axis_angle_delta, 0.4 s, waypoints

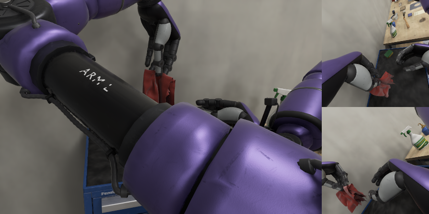R 688 176 181, 75 66 -4, 66 -75 2, 36, tips 26 51 218, 36 113 220, 7 113 219, -22 114 213, -49 118 191. L 792 300 305, -11 13 -98, -64 75 17, 0, tips 26 -71 217, 37 -95 220, 7 -89 219, -22 -88 212, -49 -92 191. Camera 12 541 431, 90 -29 -32, -29 -96 5

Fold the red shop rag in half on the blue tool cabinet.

right position: -0.1 0.8 0.1; rotation: 0.81 -0.30 -0.51 2.8; gripper: 3.6; thumb: 0.0 -0.1 0.0; index: 0.0 0.0 0.0; middle: 0.0 0.0 -0.1; ring: 0.0 0.1 0.0; little: 0.0 0.0 0.0
left position: 0.0 0.0 0.0; rotation: -0.70 -0.67 -0.26 0.2; thumb: 0.2 -2.4 -0.9; index: -0.1 1.4 -0.6; middle: 0.1 0.7 -0.4; ring: 0.0 0.0 0.0
